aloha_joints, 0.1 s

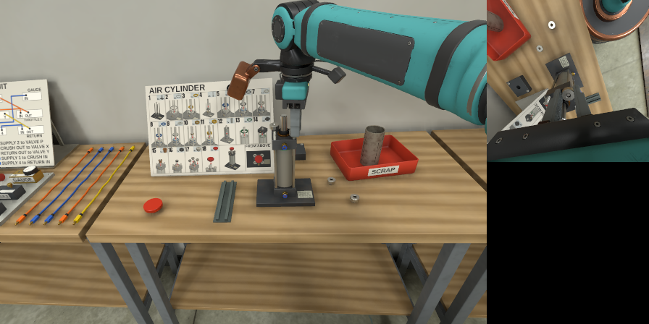R joints -14 -9 96 0 92 -51, 550 117 227, 0 0 -100, -90 43 0, 22. Base. Camera -18 317 539, 83 -10 -56, -17 -98 -9
[-0.236, -0.152, 1.682, -0.001, 1.609, -0.893, 0.20, 0.000, 0.000, 0.000]

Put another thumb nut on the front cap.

[-0.237, -0.155, 1.686, -0.002, 1.608, -0.559, 0.15, 0.000, 0.000, 0.000]
